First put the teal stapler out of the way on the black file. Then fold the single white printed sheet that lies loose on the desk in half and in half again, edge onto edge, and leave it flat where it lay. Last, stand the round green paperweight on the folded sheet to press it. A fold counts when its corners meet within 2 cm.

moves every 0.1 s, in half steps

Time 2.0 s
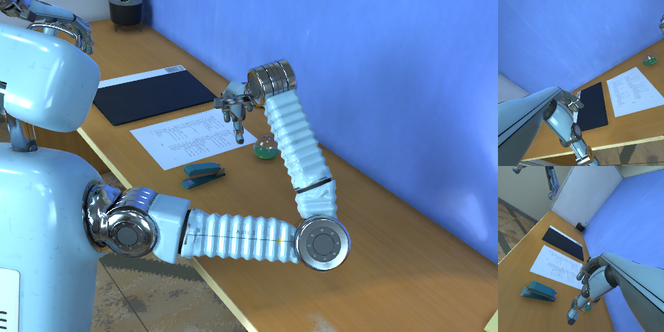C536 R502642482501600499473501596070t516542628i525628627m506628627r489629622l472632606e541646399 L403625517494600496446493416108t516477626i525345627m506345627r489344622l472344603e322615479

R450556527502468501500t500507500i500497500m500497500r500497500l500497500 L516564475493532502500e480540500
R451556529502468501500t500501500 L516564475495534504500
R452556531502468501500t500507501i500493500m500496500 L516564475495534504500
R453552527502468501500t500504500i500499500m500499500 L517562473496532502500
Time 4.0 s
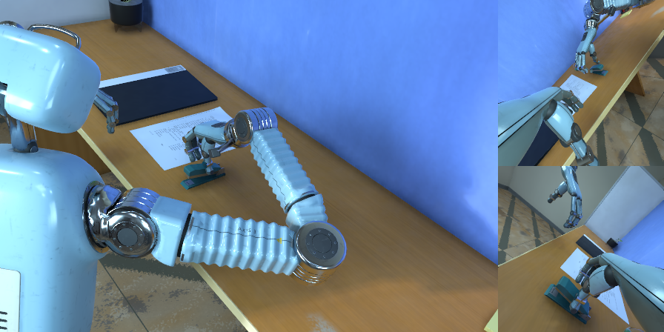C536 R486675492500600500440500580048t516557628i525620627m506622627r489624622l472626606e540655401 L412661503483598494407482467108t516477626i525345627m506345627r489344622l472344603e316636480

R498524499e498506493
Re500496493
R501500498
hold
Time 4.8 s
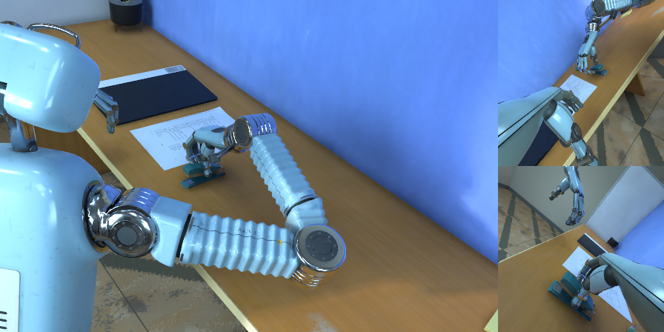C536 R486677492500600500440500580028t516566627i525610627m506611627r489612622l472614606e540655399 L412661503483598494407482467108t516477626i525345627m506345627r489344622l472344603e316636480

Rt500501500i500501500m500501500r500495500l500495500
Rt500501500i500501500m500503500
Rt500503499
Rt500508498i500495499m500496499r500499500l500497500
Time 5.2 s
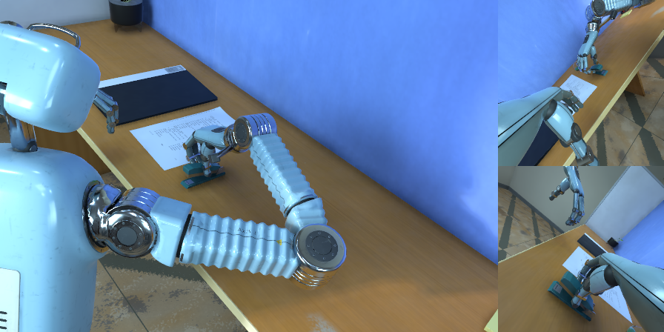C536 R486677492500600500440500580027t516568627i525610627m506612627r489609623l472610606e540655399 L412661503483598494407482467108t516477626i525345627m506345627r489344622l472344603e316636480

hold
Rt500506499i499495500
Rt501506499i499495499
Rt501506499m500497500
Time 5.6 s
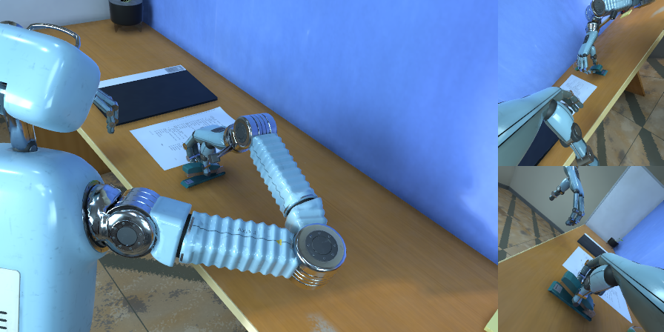C536 R485677492500600500440500580023t516570626i525609627m506610627r489609623l472607606e540655400 L412661503483598494407482467108t516477626i525345627m506345627r489344622l472344603e316636480

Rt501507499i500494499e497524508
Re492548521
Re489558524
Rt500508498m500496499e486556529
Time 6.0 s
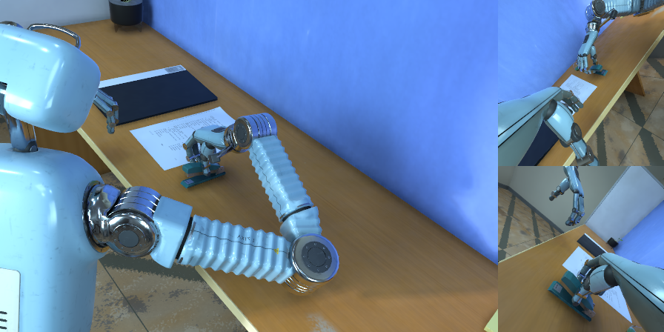C536 R486677492500600500440500580022t517570626i525609627m507609627r489609623l472607606e539664403 L412661503483598494407482467108t516477626i525345627m506345627r489344622l472344603e316636480

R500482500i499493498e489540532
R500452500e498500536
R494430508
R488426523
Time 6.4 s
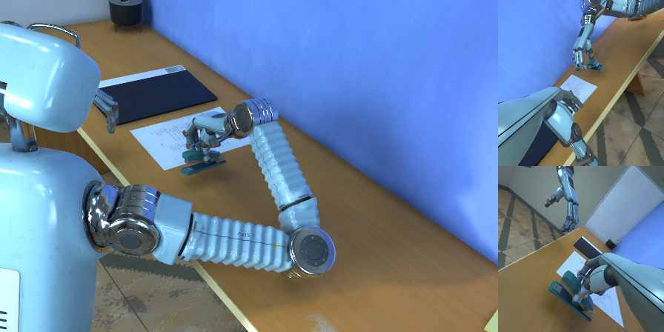C536 R485669492500600500440500580022t516570626i525609627m507609627r489609623l472607606e538665410 L412661503483598494407482467108t516477626i525345627m506345627r489344622l472344603e316636480

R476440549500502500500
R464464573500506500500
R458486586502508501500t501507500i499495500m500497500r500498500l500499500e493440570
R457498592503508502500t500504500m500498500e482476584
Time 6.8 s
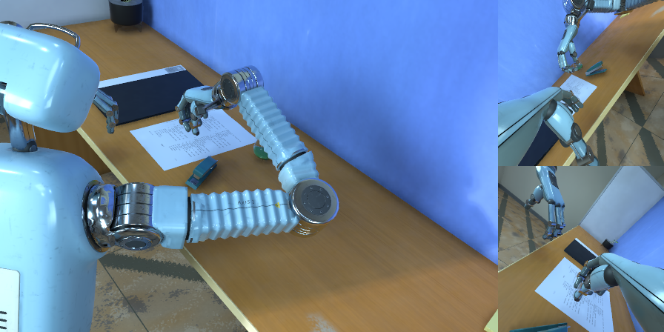C536 R478660509501600498443502582006t517580625i524601626m507605626r489607623l472606606e539648424 L412661503483598494407482467108t516477626i525345627m506345627r489344622l472344603e316636480

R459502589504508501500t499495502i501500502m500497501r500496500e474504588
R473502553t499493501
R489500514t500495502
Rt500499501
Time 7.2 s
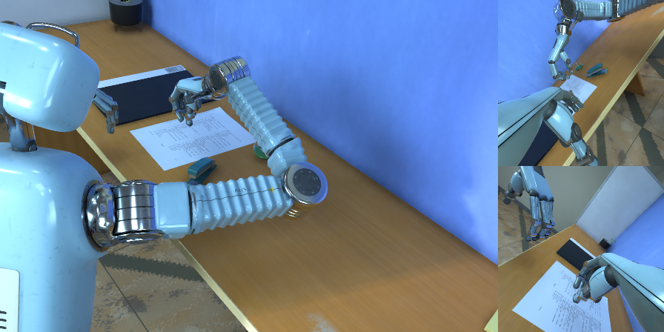C536 R473660519501600500445501584011t516575627i525602628m506602627r489603623l472606606e535648436 L412661503483598494407482467108t516477626i525345627m506345627r489344622l472344603e316636480

R500502500 L500498500
hold
hold
R510502480500488500500t500498500i500507500m500506500r500506500l500506500
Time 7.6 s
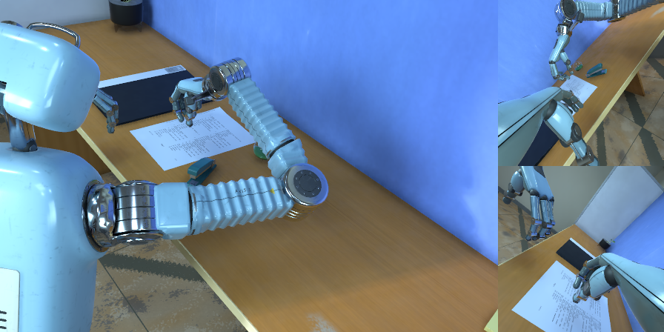C536 R473660518500600500444500583010t516576627i525602628m506603627r489604623l472606606e536649436 L412661503483598494407482467108t516477626i525345627m506345627r489344622l472344603e316636480

R519504461500474500500t500487501i500518500m500517500r500514501l501514499
R523504452500468500500t500481501i500520500m500517500r500515501l501518500
R523504452498468499500t500483501m500514500r500514499l500514500
R523504452498468499500t500488500
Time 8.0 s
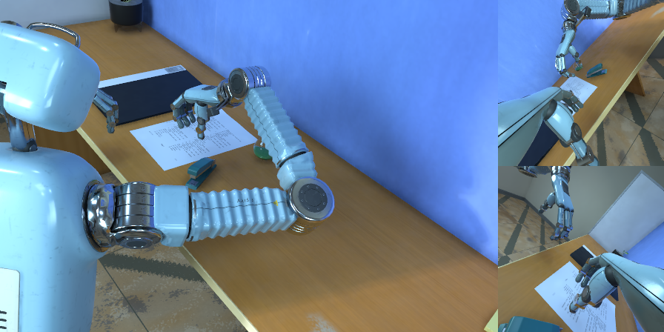C536 R478661508500600501427500568050t516556630i525622628m507622628r489621623l472625606e538651428 L412661503483598494407482467108t516477626i525345627m506345627r489344622l472344603e316636480

R523504452499466502500
R523504452499466502500t500501498
R523506452498468499500
R519510457497472498500
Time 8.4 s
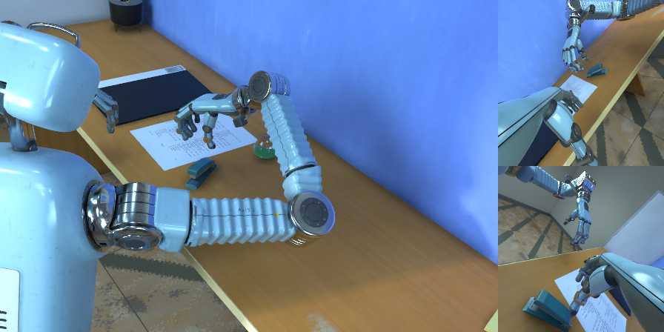C536 R483662498500600501413499549052t516555628i525623628m507623627r489624622l472626606e538655424 L412661503483598494407482467108t516477626i525345627m506345627r489344622l472344603e316636480

R513518465498476499500
R508528479498484499500
R504536491
R502540497
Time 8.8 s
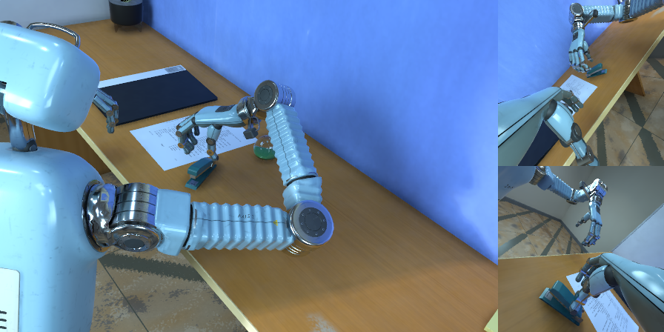C536 R485669495500600500408500540052t516555628i525623628m507623627r489624622l472626606e538660422 L412661503483598494407482467108t516477626i525345627m506345627r489344622l472344603e316636480

R501540498
R498538499
R498534499
R500518500
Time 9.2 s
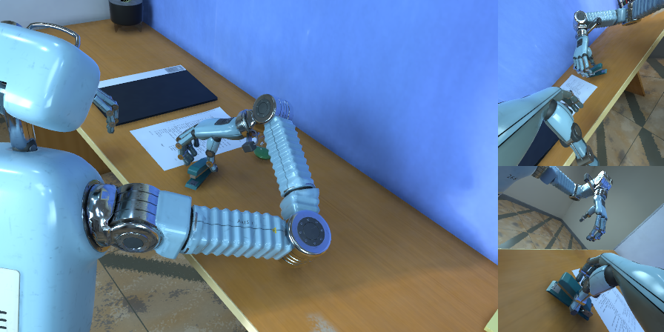C536 R485677494500600500408500540052t516555628i525623628m507623627r489624622l472626606e537664420 L412661503483598494407482467108t516477626i525345627m506345627r489344622l472344603e316636480

hold
hold
hold
Rt500512499i500488500m500488500r500488500l500488500
hold
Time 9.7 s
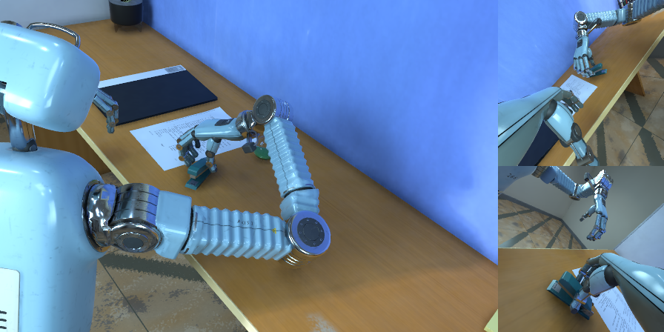C536 R485677495500600500409500540047t516558628i525620628m507621628r489621622l472623606e537665419 L412661503483598494407482467108t516477626i525345627m506345627r489344622l472344603e316636480

Rt500511500i500488500m500488500r500488500l500488500
Rt500509501i500488500m500488500r500488500l500488500
Rt500506501i499497500m500498500r500493500l500493500
Rt501504498i499497499m500499499
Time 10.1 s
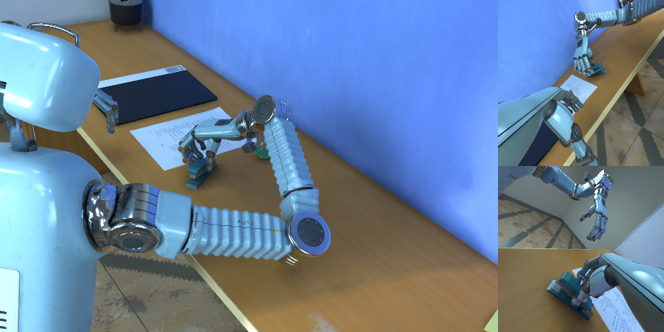C536 R485677495500600500408500540023t516568629i525608628m507608628r489606622l472607606e537665419 L412661503483598494407482467108t516477626i525345627m506345627r489344622l472344603e316636480

Rt501510496i499495498m500499498
Rt501513496i499492498m500496499
hold
Rt501514496i499487498m500491499l500495500
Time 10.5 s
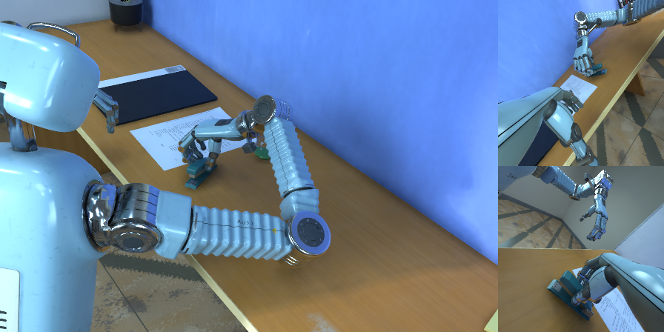C536 R485677495500600500408500540021t516571628i525608627m507608627r489607622l472607606e537665419 L412661503483598494407482467108t516477626i525345627m506345627r489344622l472344603e316636480

Rt501516494
Rt501516493
hold
hold
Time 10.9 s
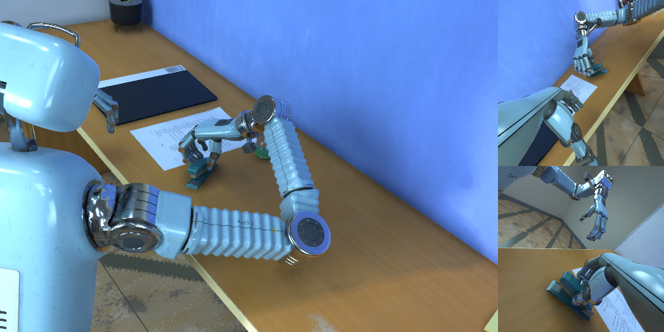C536 R485677495500600500408500540020t516570627i525606628m507607628r489607622l472602606e537665419 L412661503483598494407482467108t516477626i525345627m506345627r489344622l472344603e316636480

hold
R500498497
hold
hold
hold
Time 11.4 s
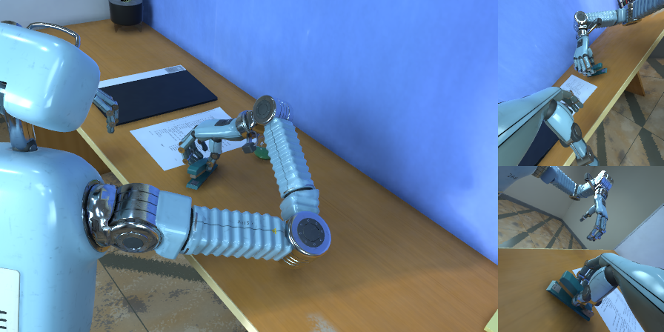C536 R485677494500600500408500540020t516570627i525606628m507607628r489607622l472602606e537665419 L412661503483598494407482467108t516477626i525345627m506345627r489344622l472344603e316636480

R500472500
R499444502
R494430508
R489432522500502500500
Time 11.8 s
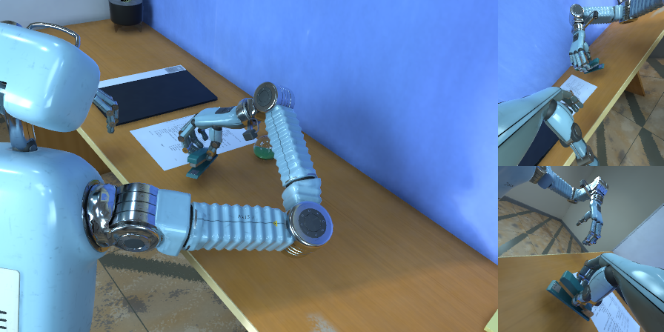C536 R484667495500600500409500540020t516570627i525606628m507607628r489607622l472602606e538659423 L412661503483598494407482467108t516477626i525345627m506345627r489344622l472344603e316636480

R477448548500510500500 L500500500
R466468569500520500500
R458484583502524501500
R456494589502524501500
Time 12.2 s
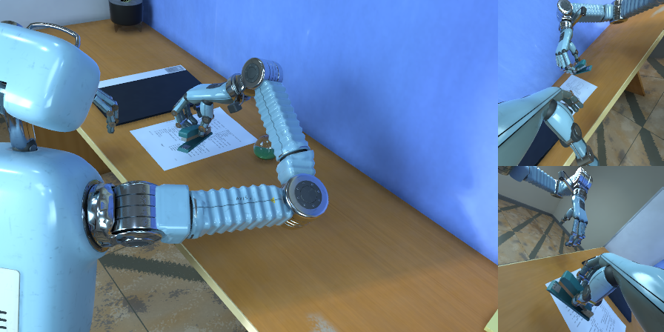C536 R478660509501600499414501551020t516570627i525606628m507607628r489607622l472602606e535653435 L412661503483598494407482467108t516477626i525345627m506345627r489344622l472344603e316636480

R457500592502522501500
R454500593504522501500
R454500593504522501500
R455500591503522500500
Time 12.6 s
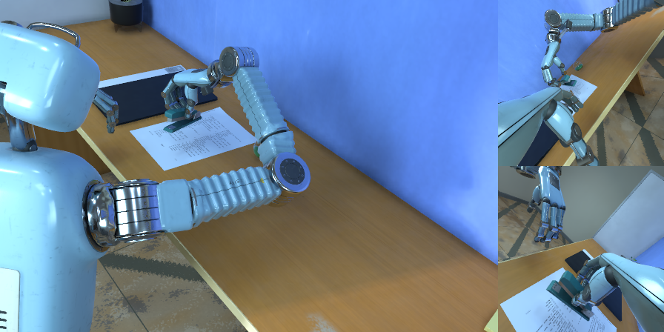C536 R470660527500600499422501563020t516570627i525606628m507607628r489607622l472602606e527652452 L412661503483598494407482467108t516477626i525345627m506345627r489344622l472344603e317636480

R455500591503524500500
R454500593504524501500
R454500593504522501500
R454500593503522500500
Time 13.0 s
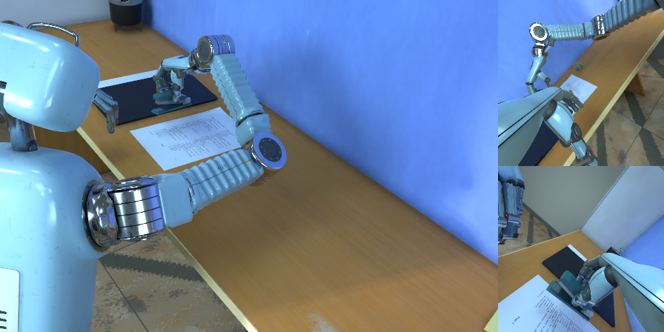C536 R459660550500600499435501576020t516570627i525606628m507607628r489607622l472602606e515650466 L412661503483598494407482467108t516477626i525345627m506345627r489344622l472344603e317636480

R455500591503522500500
R455502591504522501500
R455502591504524501500
R455502591503524500500
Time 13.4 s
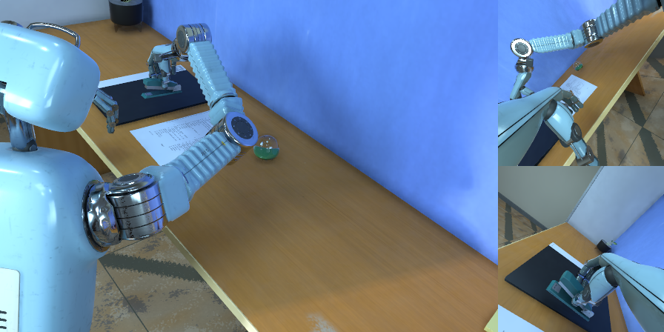C536 R449660570500600499449501586020t516570627i525606628m507607628r489607622l472602606e499646479 L412661503483598494407482467108t516477626i525345627m506345627r489344622l472344603e317636480

R454504588503522500500
R459512579503520500500
R473528553503514500500
R487544525t503516493
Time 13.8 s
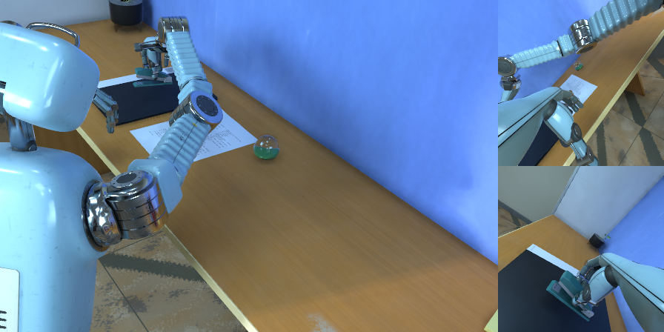C536 R442662586500600498461501592020t516570627i525606628m507607628r489607622l472602606e480641486 L412661503483598494407482467108t516477626i525345627m506345627r489344622l472344603e316636480

R496548509
R498544503
R500534500503500500500
R501524498
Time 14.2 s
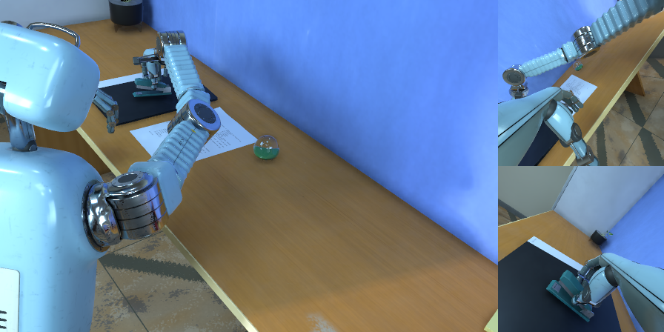C536 R441672588500600499462501593020t516570626i525606628m507607628r489607622l472602606e481646486 L412661503483598494407482467108t516477626i525345627m506345627r489344622l472344603e316636480

R501512498
hold
hold
Rt501512496i499491498m499494499
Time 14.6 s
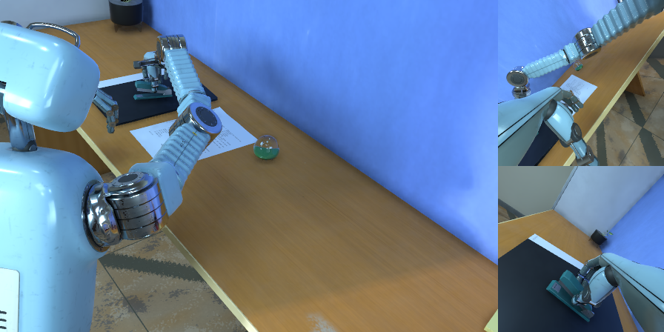C536 R441674588500600500462500593020t516570626i525606628m507607628r489606622l472602606e481648486 L412661503483598494407482467108t516477626i525345627m506345627r489344622l472344603e316636480

R498500499t500504499i500497500m500498500r500499500
Rt500499500i500501500m500501500r500501500l500501500
R500498500t500498502i500503500m500503500r500504500l500504500
Rt500497501i500505500m500505500r500506500l500506500
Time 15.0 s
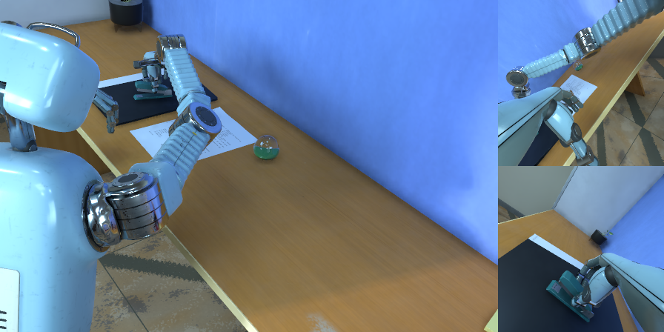C536 R441674588500600500462500593024t516567628i526608628m507608628r489608622l472604606e481647486 L412661503483598494407482467108t516477626i525345627m506345627r489344622l472344603e316636480

R500492500t500481499i499517500m500516500r500515500l500517500
R500472500t501482498i499526499m500520501r500519502l499530501
R501450498t502477497i499528499m500527500r500523500l499534500
R510438493t501487498i500518499m500520499r500518499l501523499e506460499
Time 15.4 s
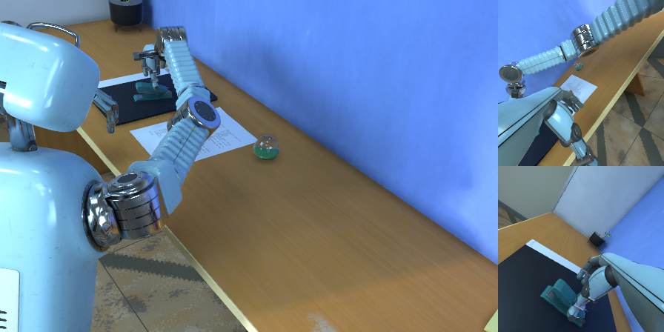C536 R441667588500600500462500592076t517544628i525638628m507635629r489633624l471640607e480644486 L412661503483598494407482467108t516477626i525345627m506345627r489344622l472344603e316636480

R524440488t500489498r500514498
R552462477501498498500t499493499l502503499
R579488467502494497500 L501506498
R595504463504494495500m499500500r500501500 L501532498
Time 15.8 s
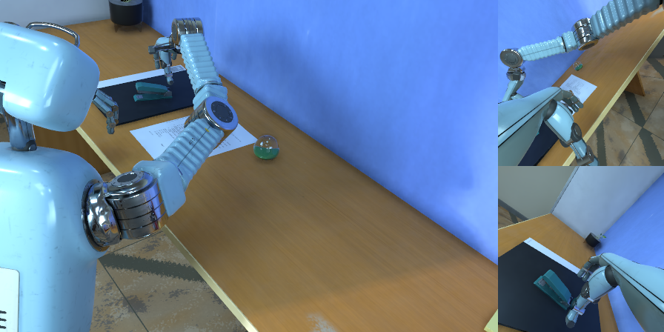C536 R454660582502600502460499591089t517537627i525642627m507642627r489643622l473646606e490642483 L412662503483598494407483467108t516477626i525345627m506345627r489344622l472344603e316636479

R597508460504494495500 L500558497
R595510459502494497500 L498566499
R595510459502494497500 L498556499
R595510459502494497500 L500532497
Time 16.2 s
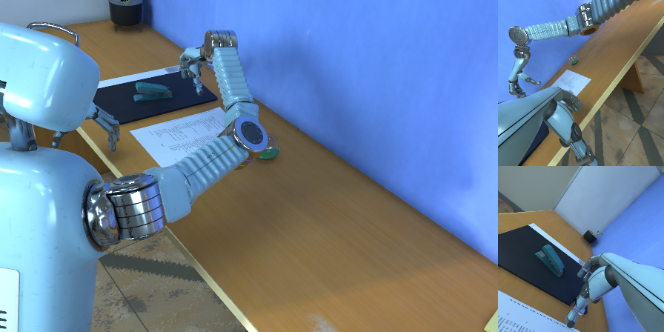C536 R475663573505600506456497590089t517537627i525642627m506642627r489643622l473646606e507647474 L412675503483598494407482467108t516477626i525345627m506345627r489344622l472344603e314642478

R594510460502494497500e560506452
R597510460502494497500
R595510459502496497500
R589518461501496496500
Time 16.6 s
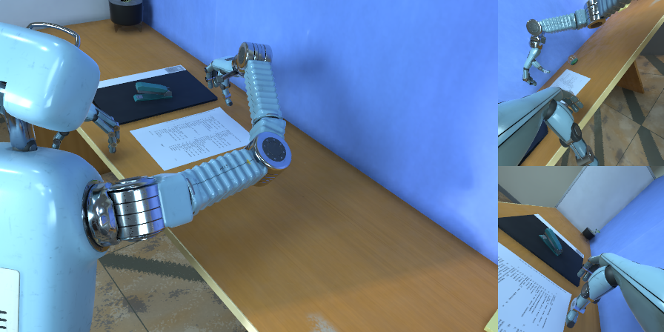C536 R496665565507599509452496588089t517537627i525642627m506642627r489643622l473646606e519649463 L412676503483598494407482467108t516477626i525345627m506345627r489344622l472344603e314642478

R579528467501494496500
R557542477
R532552487
R512554494 L498500499
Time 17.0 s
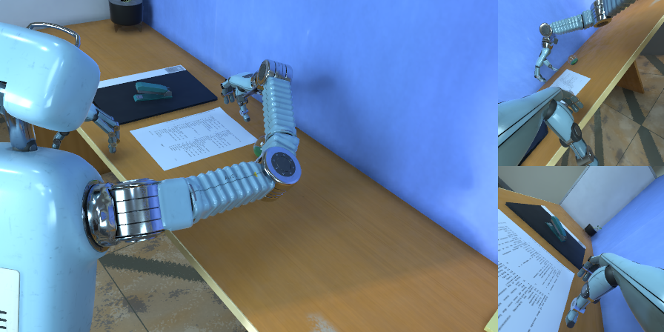C536 R507675560508599509450496587089t517537627i525642627m506642627r489643622l473646606e524653456 L412676503483598494407482467108t516477626i525345627m506345627r489344622l472344603e314642478

R504548498
R500528500
hold
hold
hold
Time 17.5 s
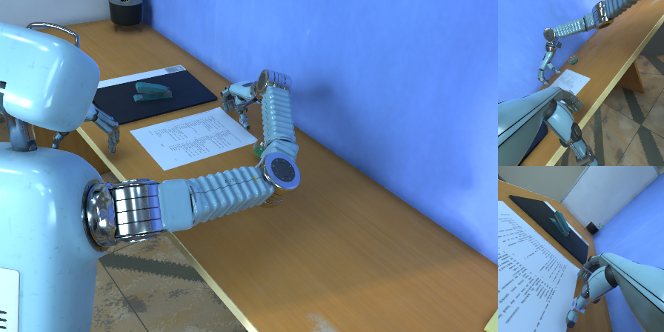C536 R507680560508599509450496587089t517537627i525642627m506642627r489643622l473646606e524657455 L412676503483598494407482467108t516477626i525345627m506345627r489344622l472344603e314642477

Lt518488503i501491496m500496500r500499500
Lt548461495i501480490m500479497r499490497l499498498
Lt561431473i503466478m499457486r497473489l494493494
Lt540414447i503461465m498451473r494463480l489487485
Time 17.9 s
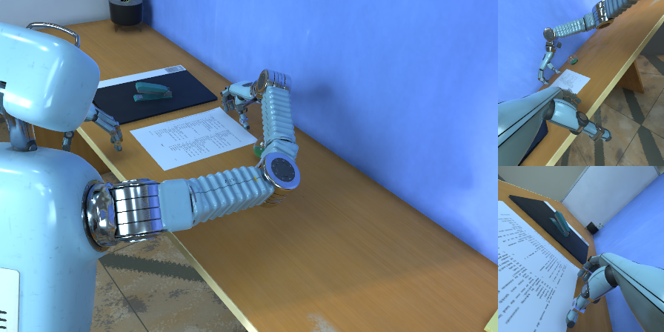C536 R506680560509599509450497587089t517537627i525642627m506642627r489643622l473646606e524657455 L412676503483598494407482467102t565441622i526323616m506320624r488331619l471343602e314642477

Lt497421440m498463470r494468477l486483479
Lt479451461i501488483m499482479r495482482l488484477
Lt480479484m500493489r497491488l493492486
Lt490494496m500497496r499493490
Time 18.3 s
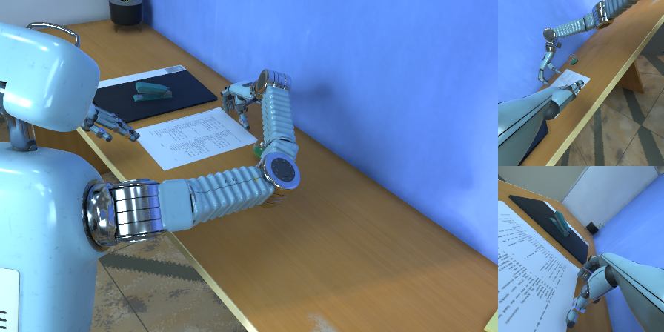C536 R507680560509599509450497587089t517537627i525642627m506642627r489643622l473646606e524657455 L412676503483598494407482467056t564363563i529296588m505284593r481298594l456326580e314642478

R498502499 Lt493496497l499499497
R501516498 Lr500498497
R501528498
R501522498
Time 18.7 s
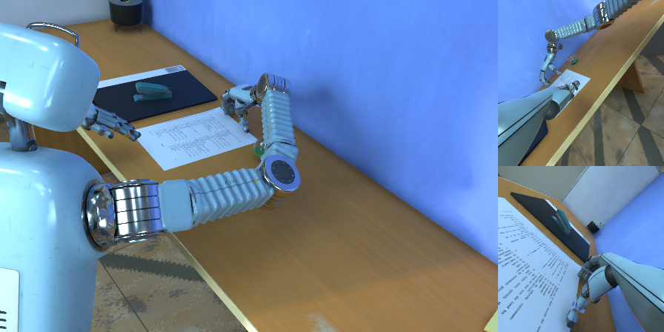C536 R507683560508599509450497587089t517536627i525642627m506642627r489643622l473646606e524658454 L412676503483598494407482467054t558360560i529296587m505282592r481294588l456327582e314642478

R500510497
R501512498
R501510498t500499500
hold
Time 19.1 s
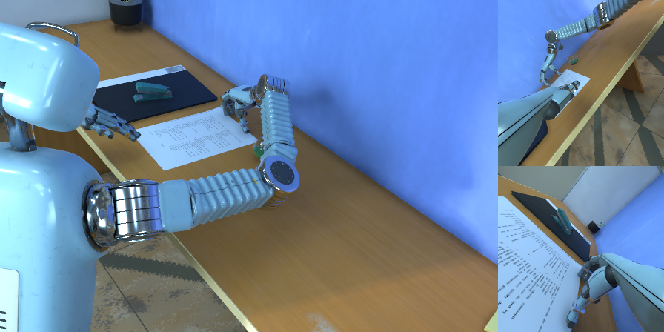C536 R506683560509599509450497587089t516536627i525642627m506642627r489643622l473646606e524658454 L412676502483598494407482467054t558360560i529296587m505282592r481294588l456327582e314642477

hold
R503510500 L502524501
Rt501499500 L503548502
R503512500 L506550502
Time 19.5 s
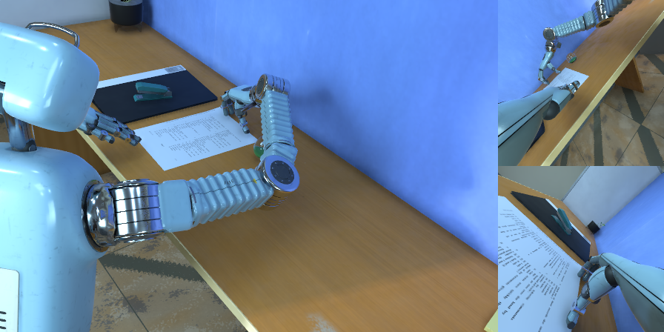C536 R506683560509599508450497587090t516536627i525642627m506642627r489643622l473646606e524658454 L412681503483598494407482467054t558360560i529296587m505282592r481294588l456327582e314645477

L506538502
L509526504
L513516510
L519508511
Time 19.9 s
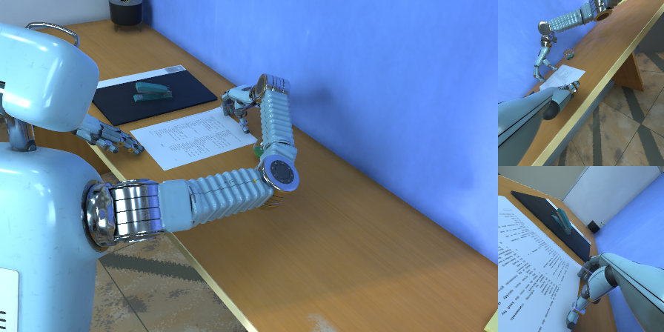C536 R506683560509599508450497587090t516535627i525642627m506642627r489643622l473646606e524658454 L414687504483598494407482467054t558360560i529296587m505282591r481294588l456327582e315649478

L520502513m500500499
L519500514m500500499
L519500514m500501500
L527500520m500501502
